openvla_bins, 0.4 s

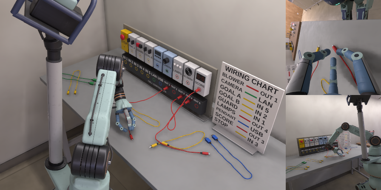R -69 166 1477, 30 93 -24, -22 31 93, 19, tips 0 -17 147, 15 9 146, -15 9 146. Base. Camera 1044, -1 -81 -59

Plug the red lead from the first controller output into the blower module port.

129 131 127 128 128 129 35 128 128 128 128 128 128 128 128 128 128 128 128
